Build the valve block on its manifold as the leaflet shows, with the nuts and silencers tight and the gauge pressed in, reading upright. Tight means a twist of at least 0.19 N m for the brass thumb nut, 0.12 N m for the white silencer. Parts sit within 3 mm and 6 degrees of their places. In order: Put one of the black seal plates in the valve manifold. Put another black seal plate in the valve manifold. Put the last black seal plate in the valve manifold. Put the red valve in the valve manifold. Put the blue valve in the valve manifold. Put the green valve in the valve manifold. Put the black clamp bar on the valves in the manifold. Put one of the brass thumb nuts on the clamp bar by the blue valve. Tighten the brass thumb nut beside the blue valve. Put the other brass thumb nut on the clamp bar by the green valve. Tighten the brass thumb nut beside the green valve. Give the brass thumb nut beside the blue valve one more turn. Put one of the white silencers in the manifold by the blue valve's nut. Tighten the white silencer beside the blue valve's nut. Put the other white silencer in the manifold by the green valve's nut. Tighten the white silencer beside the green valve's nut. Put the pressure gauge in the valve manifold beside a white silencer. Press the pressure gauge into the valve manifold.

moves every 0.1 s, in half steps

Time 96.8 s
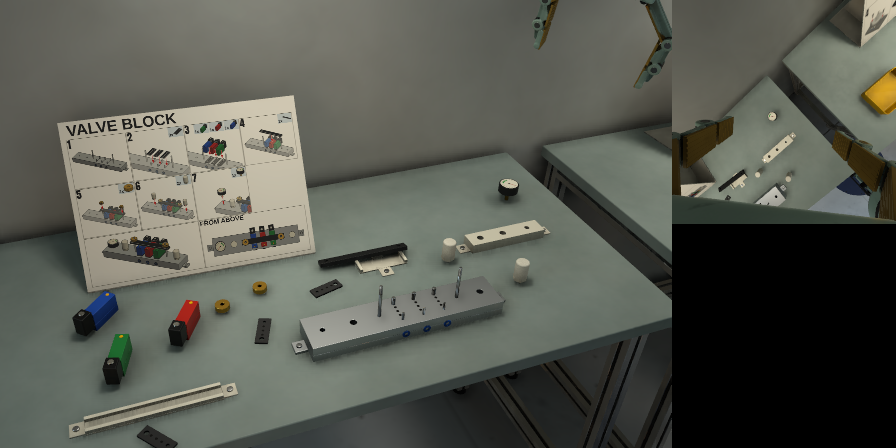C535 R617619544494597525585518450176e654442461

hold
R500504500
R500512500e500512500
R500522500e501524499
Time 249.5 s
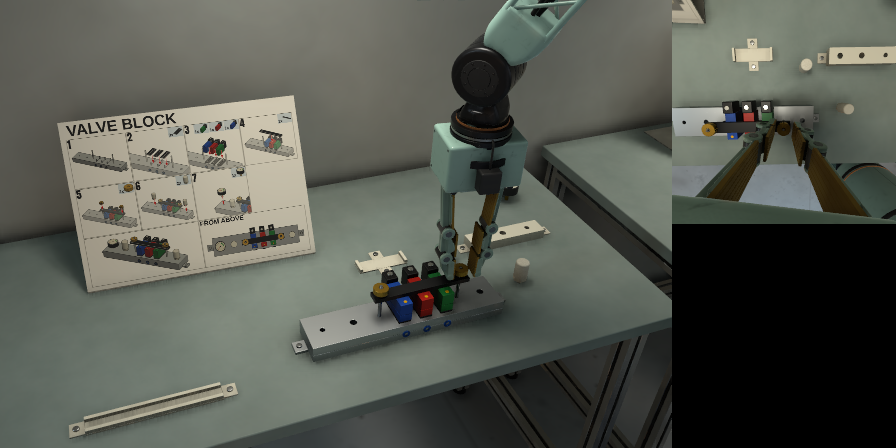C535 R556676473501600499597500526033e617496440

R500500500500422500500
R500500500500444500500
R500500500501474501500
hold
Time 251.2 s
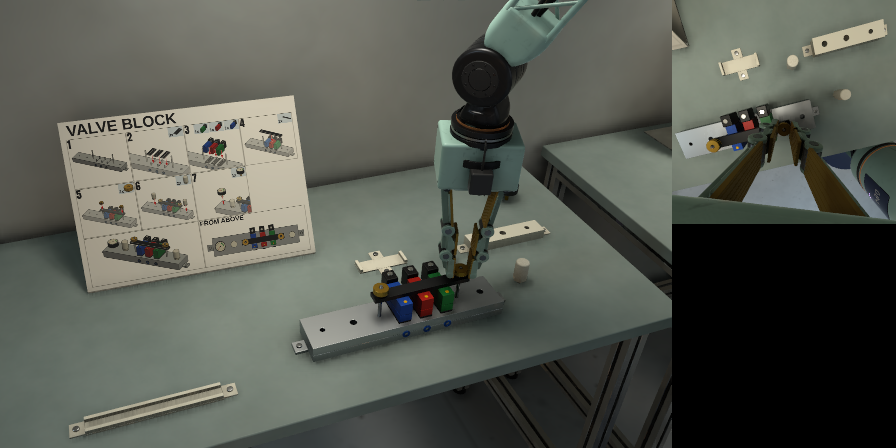C535 R556676473500600500599500488023e617496440

R501498501500580500500
R501498501500578500500
R500498500500578500500
R500498500500578500500
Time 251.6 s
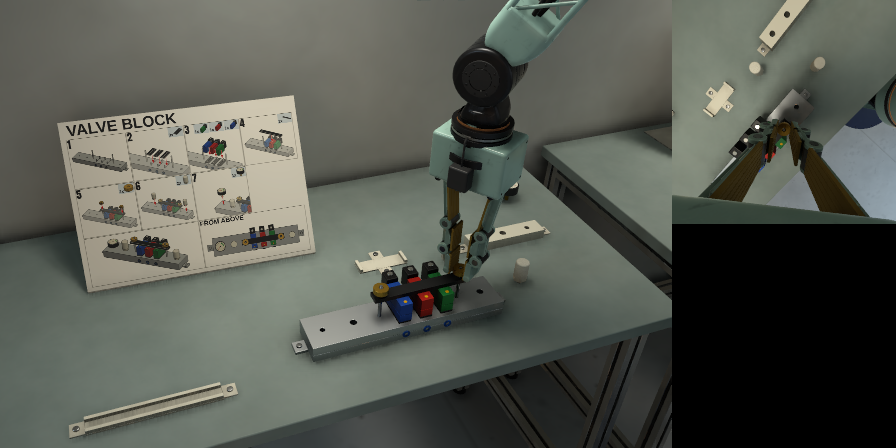C535 R556676473500600500574500433023e617496440

R501498501500580500500
R501498501500580500500
R501498501500578500500
R500498500500578500500
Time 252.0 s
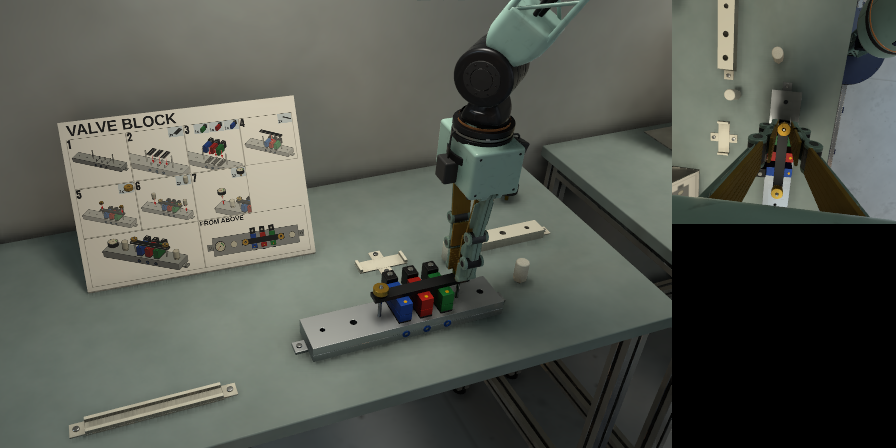C535 R556676473499600500523500403023e617496440

R500498500500578500500
R500498500500578500500
R501498501500578500500
R501498501500578500500
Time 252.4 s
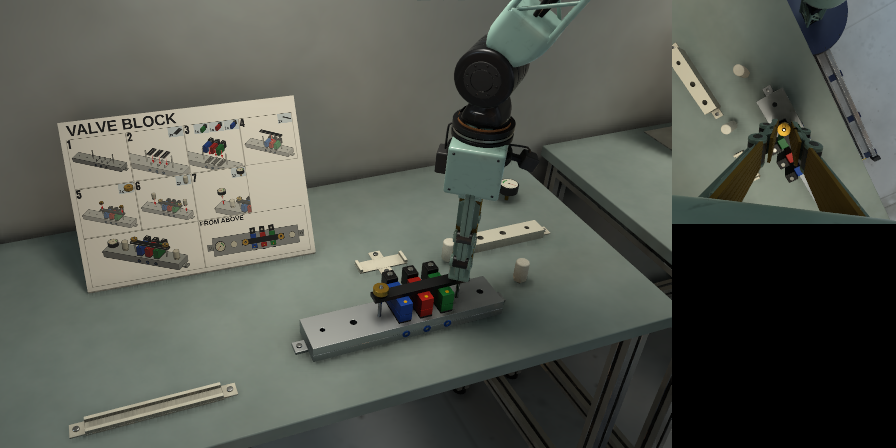C535 R556676473499600500463500407023e617496440

R501498501500580500500
R500498500500580500500
R500498500500578500500
R501498501500578500500
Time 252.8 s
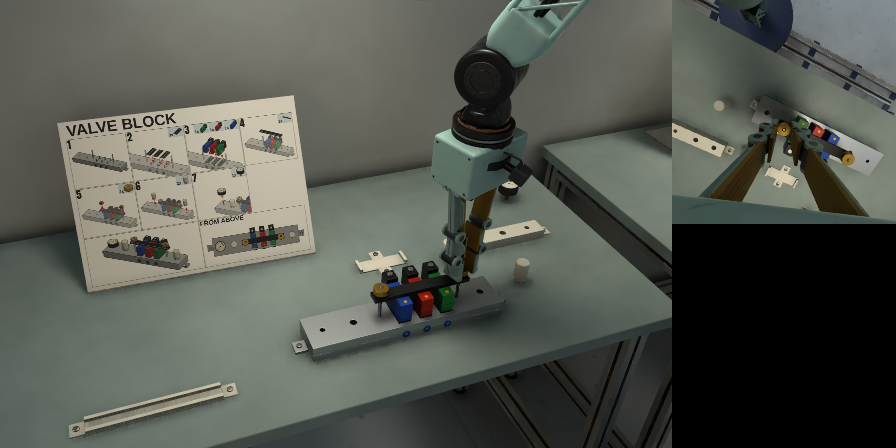C535 R556676473500600500417500445023e617496440

R501498501500578500500
R501498501500578500500
R500498500500580500500
R501498501500580500500
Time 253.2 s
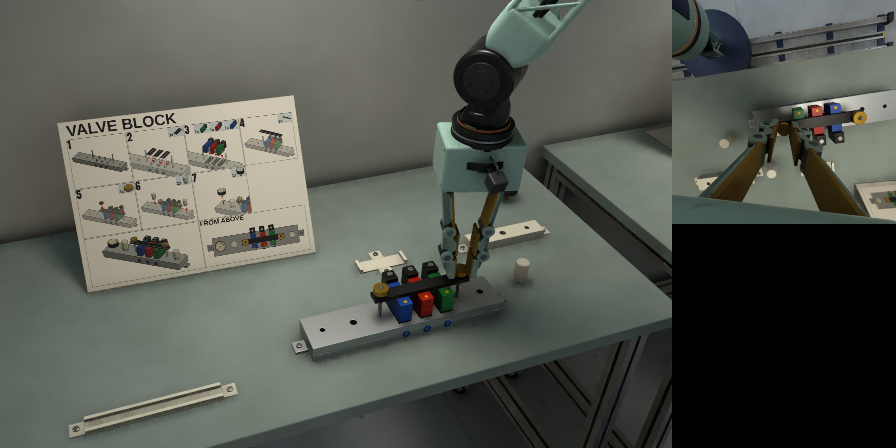C535 R556676473500600501400500503023e617496440

R501498501500578500500
R501498501500578500500
R501498501500578500500
R501498501500578500500
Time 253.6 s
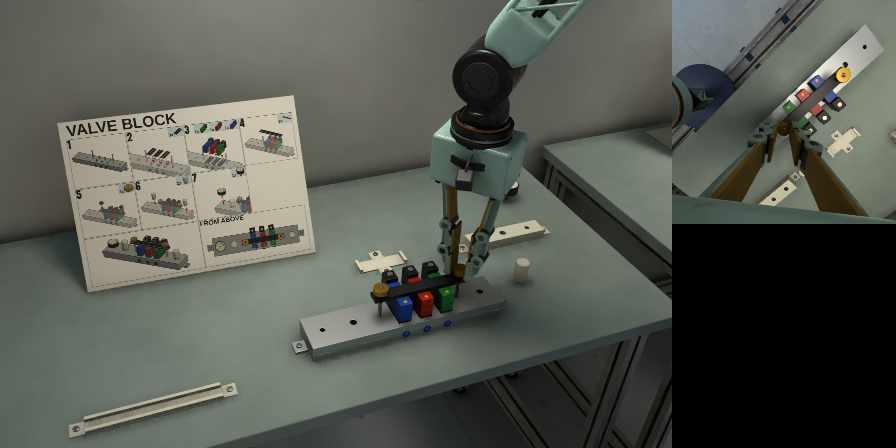C535 R556676473500600500419500559023e617496440

R501498501500578500500
R501498501500578500500
R501498501500580500500
R501498501500580500500
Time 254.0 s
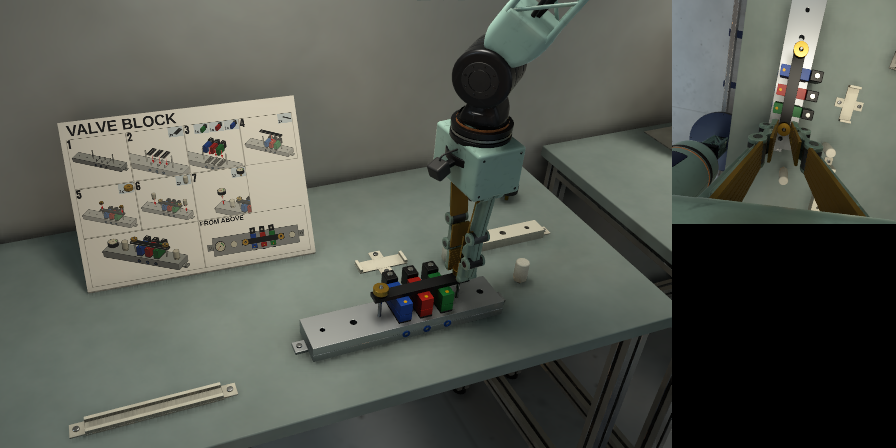C535 R556676473500600500468500595023e616496440

R501498501500578500500
R501498501500578500500
R501498501500576500510
R501498501500552500500
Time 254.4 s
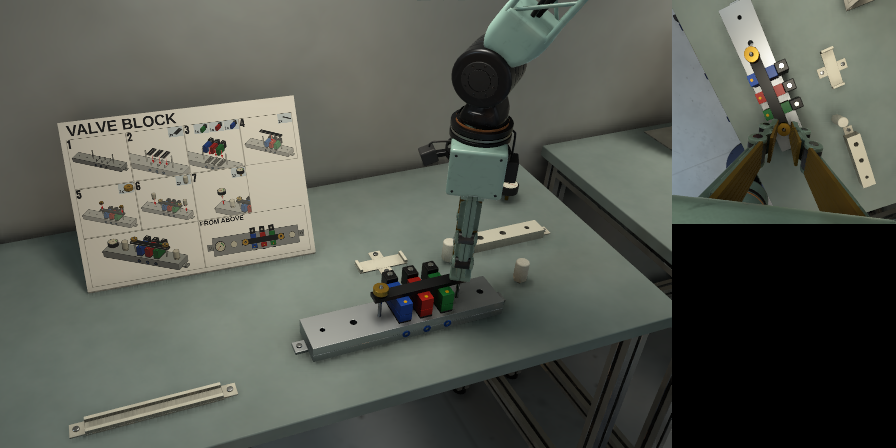C535 R556676473500600500524500597023e616496440

hold
hold
hold
hold
R499500499500466500500
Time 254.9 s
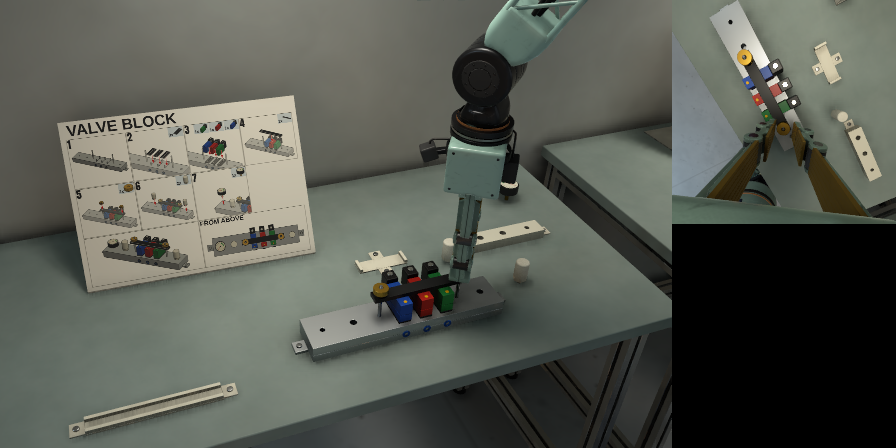C535 R556676473500600500528500596033e617496440

R499500499500432500500
R500500500500422500500
R500500500500422500500
R500500500500420500500
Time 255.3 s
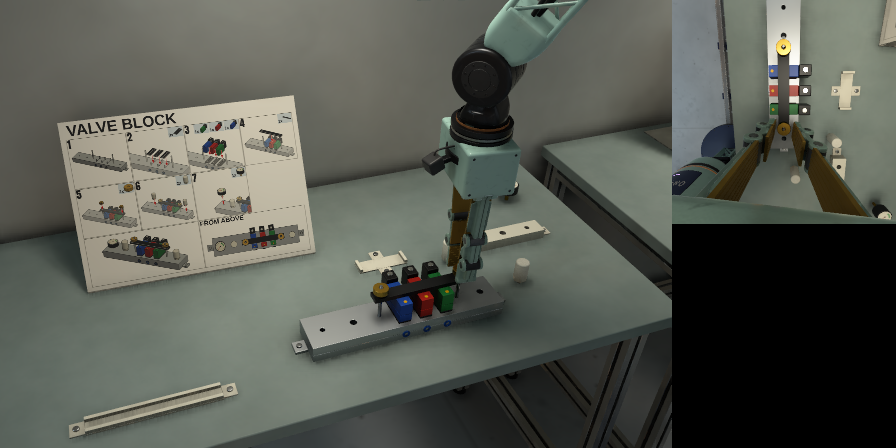C535 R556676473500600500473500596033e617496440

R500500500500420500500
R500500500500422500500
R500500500500422500500
R500500500500422500500
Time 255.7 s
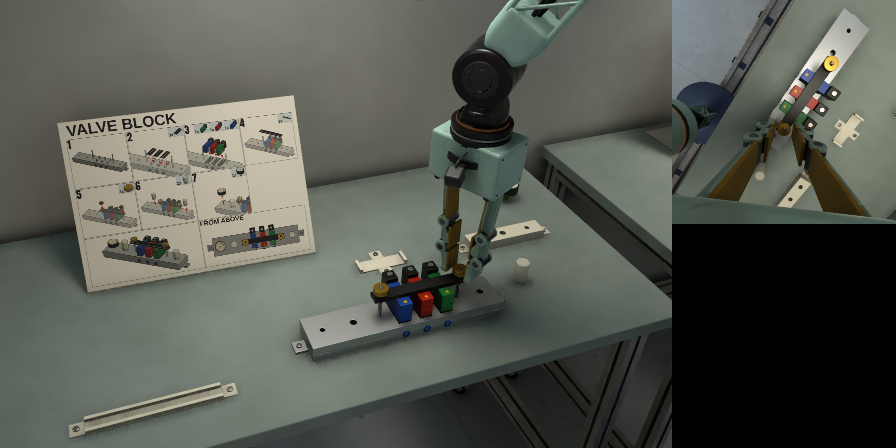C535 R556676473500600500423500563033e617496440

R501500501500422500500
R500500500500422500500
R500500500500422500500
R500500500500422500500
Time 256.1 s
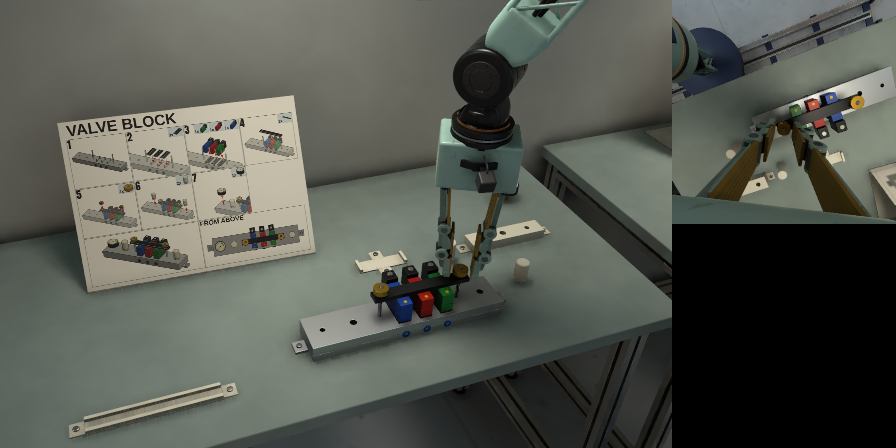C535 R556676473500600500401500515033e617496440

R500500500500420500500
R500500500500420500500
R500500500500422500500
R500500500500422500500
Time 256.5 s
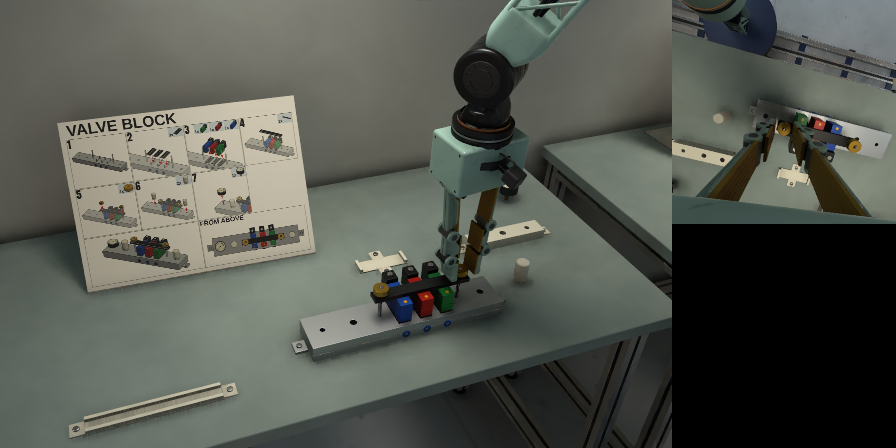C535 R556676473500600500414500449033e617496440

R501500499500422500500
R501500499500422500500
R500500500500422500500
R499502501500422500500
